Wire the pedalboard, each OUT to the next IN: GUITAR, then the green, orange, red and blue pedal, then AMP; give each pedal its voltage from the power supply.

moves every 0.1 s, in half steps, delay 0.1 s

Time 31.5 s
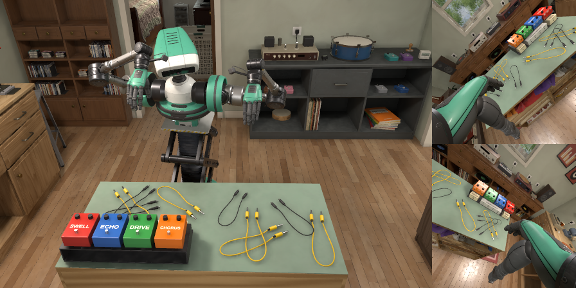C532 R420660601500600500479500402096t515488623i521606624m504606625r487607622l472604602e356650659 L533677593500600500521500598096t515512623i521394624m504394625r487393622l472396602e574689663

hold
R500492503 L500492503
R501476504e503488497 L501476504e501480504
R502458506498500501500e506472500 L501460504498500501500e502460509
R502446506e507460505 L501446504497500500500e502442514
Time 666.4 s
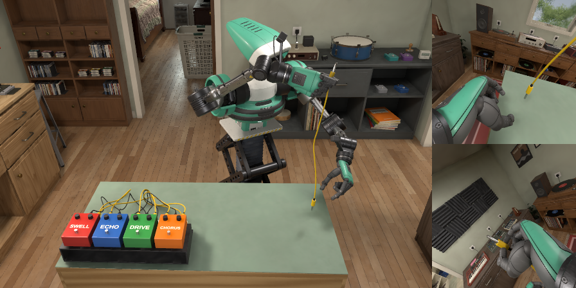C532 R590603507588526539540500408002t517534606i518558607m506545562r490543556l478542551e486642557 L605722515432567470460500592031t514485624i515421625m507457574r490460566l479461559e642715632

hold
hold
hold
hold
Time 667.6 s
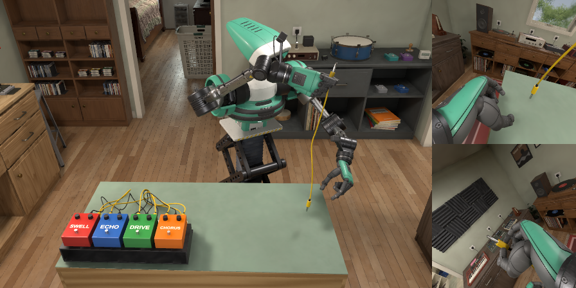C532 R590603507588526539540500408002t517534606i518558607m506545562r490543556l478542551e486642557 L605722515432567470460500592031t514485624i515421625m507457574r490460566l479461559e642715632

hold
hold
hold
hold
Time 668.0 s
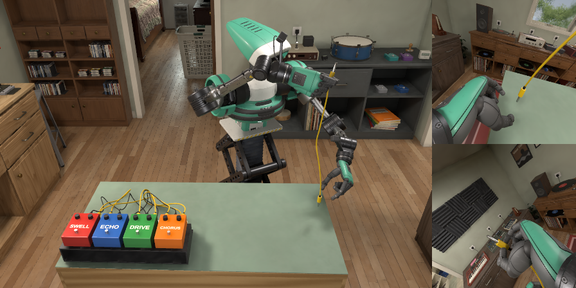C532 R590603507588526539540500408002t517534606i518558607m506545562r490543556l478542551e486642557 L605722515432567470460500592031t514485624i515421625m507457574r490460566l479461559e642715632

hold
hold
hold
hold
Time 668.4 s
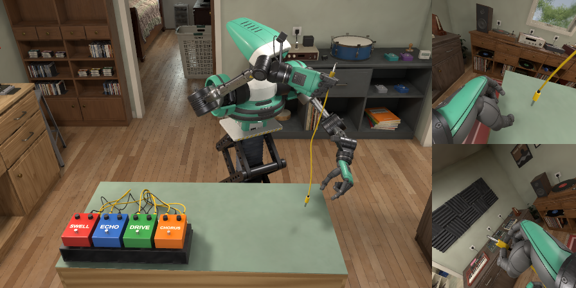C532 R590603507588526539540500408002t517534606i518558607m506545562r490543556l478542551e486642557 L605722515432567470460500592031t514485624i515421625m507457574r490460566l479461559e642715632

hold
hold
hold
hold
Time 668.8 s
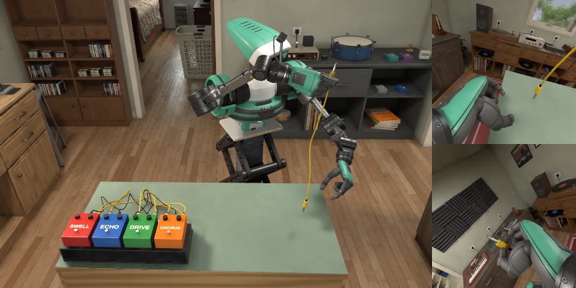C532 R590603507588526539540500408002t517534606i518558607m506545562r490543556l478542551e486642557 L605722515432567470460500592031t514485624i515421625m507457574r490460566l479461559e642715632

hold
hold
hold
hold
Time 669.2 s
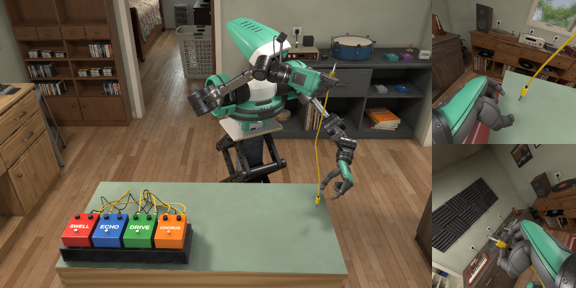C532 R590603507588526539540500408002t517534606i518558607m506545562r490543556l478542551e486642557 L605722515432567470460500592031t514485624i515421625m507457574r490460566l479461559e642715632

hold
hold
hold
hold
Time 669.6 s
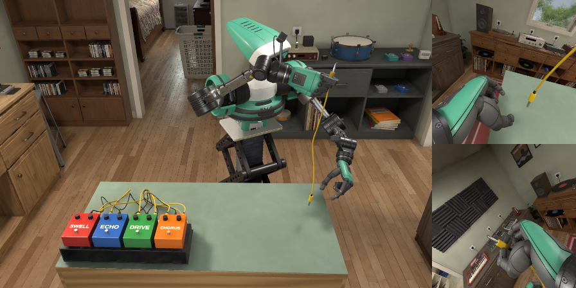C532 R590603507588526539540500408002t517534606i518558607m506545562r490543556l478542551e486642557 L605722515432567470460500592031t514485624i515421625m507457574r490460566l479461559e642715632

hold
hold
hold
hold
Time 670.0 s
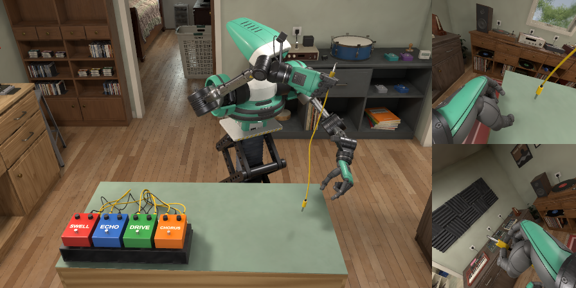C532 R590603507588526539540500408002t517534606i518558607m506545562r490543556l478542551e486642557 L605722515432567470460500592031t514485624i515421625m507457574r490460566l479461559e642715632

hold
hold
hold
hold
